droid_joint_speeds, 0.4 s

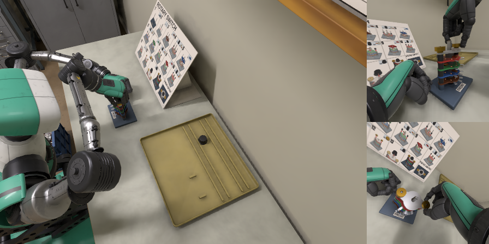R joints 154 20 -88 108 93 -96 94, 480 34 128, 0 0 -100, 99 -12 0, 8, tips 9 31 125, 20 62 125, 7 45 74, -10 41 67, -21 41 60. L joints 107 88 -84 129 141 -21 -21, 517 127 24, 6 -74 -67, -78 39 -49, 0, tips 21 -44 80, 18 -45 124, 6 -43 74, -10 -40 67, -22 -39 60. Torso joints 50. Base. Camera 432 -577 806, 27 51 -82, 89 -45 2

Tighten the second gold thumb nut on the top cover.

[0.00, 0.00, 0.00, 0.00, 0.00, 0.00, 0.00, 0.88, 0.002, -0.033, 0.007, -0.011, 0.034, 0.007, 0.000, 0.000, 0.000, 0.000, 0.000, 0.000, 0.000, 0.000, 0.000, 0.00, 0.00, 0.00, 0.00, 0.00, 0.00, 0.00, 1.00, 0.000, 0.000, 0.000, 0.000, 0.000, 0.000, 0.000, 0.000, 0.000, 0.000, 0.000, 0.000, 0.000, 0.000, 0.000, 0.000, 0.000, 0.000, 0.000]
